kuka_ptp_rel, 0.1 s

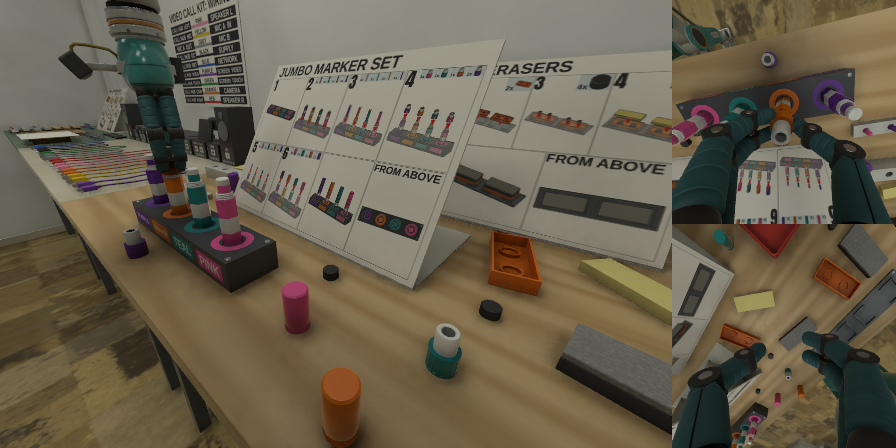R joints 129 51 -90 89 -66 87 23, 504 -73 242, 0 0 -100, -76 -65 0, 39, tips 0 -29 145, 12 28 146, -12 28 146. L joints 111 122 -104 114 -78 76 87, 328 509 122, -2 -3 -100, 25 97 -3, 15, tips 0 16 146, 12 -17 146, -12 -16 146. Torso joints 434. Base. Head 40 25. Camera 174 59 204, 70 58 -42, 64 -77 0

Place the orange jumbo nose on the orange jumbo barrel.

R: GRIP(39.4)
L: PTP_REL {A1 -0.57, A2 -0.30, A3 0.71, A4 0.03, A5 -0.15, A6 0.30, A7 -11.87}
L: GRIP(0.7)
